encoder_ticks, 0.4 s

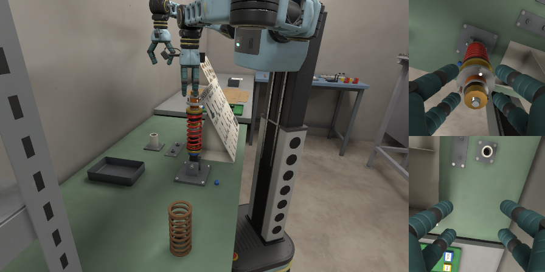R joints 115 70 -106 122 -79 92 -109, 397 -265 399, 0 0 -100, 94 -33 0, 50, tips 19 -33 131, 19 33 131, -19 33 131, -19 -33 131. L joints 94 38 -93 124 -88 87 -15, 356 78 339, 0 0 -100, -20 -98 0, 38, tips 18 27 131, 19 -27 131, -19 -27 131, -19 27 131. Torso joints 809. Base. Camera 550 828 511, -29 -87 -40, -95 31 3
3361,2842,845,3438,1154,3098,803,50,19,-33,131,19,33,131,-19,33,131,-19,-33,131,3120,2476,985,3458,1049,3040,1872,38,18,27,131,19,-27,131,-19,-27,131,-19,27,131,809,0,0,2048

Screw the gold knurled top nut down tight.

3364,2841,847,3437,1158,3102,803,50,19,-33,131,19,33,131,-19,33,131,-19,-33,131,3143,2511,967,3483,1058,3035,2444,38,18,28,131,19,-27,131,-19,-27,131,-19,27,131,806,0,0,2048
